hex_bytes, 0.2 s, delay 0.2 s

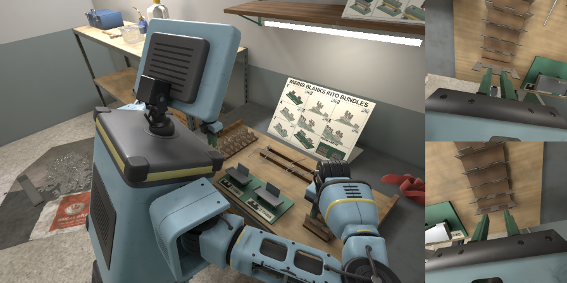R 281 716 496, 0 100 0, 64 0 -77, 32. L -68 687 909, 0 100 0, 64 0 -77, 19. Base. Camera 800, -6 60 80, 100 10 0

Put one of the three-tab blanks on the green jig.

800800800800800800B587D0A3175B8027A57FEFF5800800800
